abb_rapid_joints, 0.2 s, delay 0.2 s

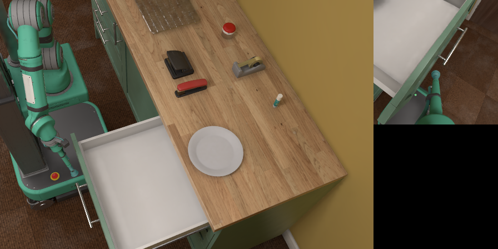R joints 107 -15 50 111 42 27 69, 17 -441 790, 19 -37 -91, -74 -66 11, 40. Torso joints 480. Camera 9 -1203 2485, 28 42 -87, 91 -40 10
MoveAbsJ [107.3,-15.0,50.2,110.8,42.1,26.8,69.1], vmax, fine, tool0;
g_MoveTo 40.0;
Set_torso [480.1];

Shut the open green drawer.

MoveAbsJ [106.6,-14.9,50.0,110.9,42.1,26.9,69.5], vmax, fine, tool0;
